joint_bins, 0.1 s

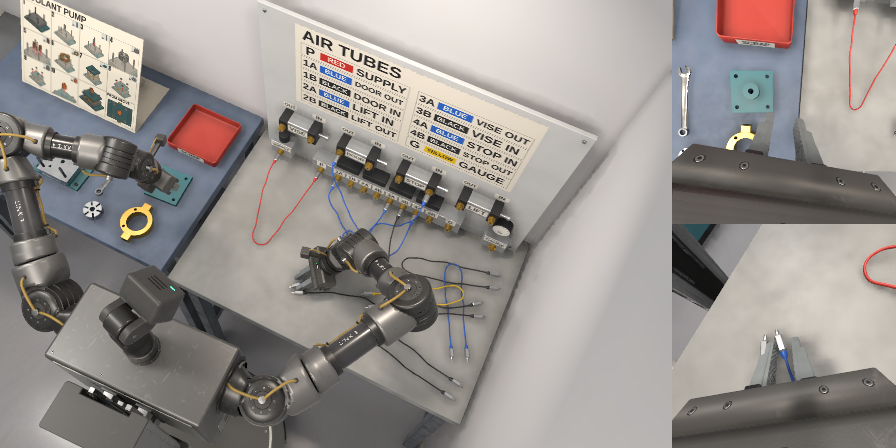R joints 100 37 -123 104 -39 34 -141, 446 -164 17, -34 51 -79, 83 55 0, 21. L joints 128 40 -110 127 -71 6 -15, 495 239 201, 34 -7 -94, -20 -98 0, 28. Torso joints 656. Base. Camera -132 -440 1692, 42 14 -90, 40 -92 5

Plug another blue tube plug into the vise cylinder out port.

128 128 128 128 128 128 128 0 128 128 128 128 128 128 128 65 128 128 128 128
